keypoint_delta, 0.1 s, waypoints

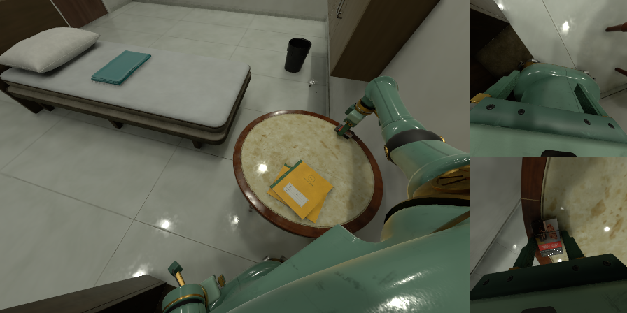R 501 550 480, -1 100 1, -78 0 -62, 50. L -96 614 -98, 1 100 0, 88 0 48, 110. Camera 1065, 0 85 52, 100 0 0

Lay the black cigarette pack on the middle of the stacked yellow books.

R498490500491500491512499507 L501500499498500501498499501
